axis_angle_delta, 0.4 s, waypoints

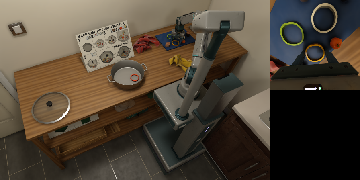R 594 -260 24, 0 0 -100, -71 -70 0, 68. Base. Camera -474 727 1207, 51 -28 -81, -44 -90 3

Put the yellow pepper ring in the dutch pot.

position: -0.2 0.3 2.6; rotation: 0.14 -0.93 0.35 0.1; gripper: 6.6
base: 0.0 0.0 0.0
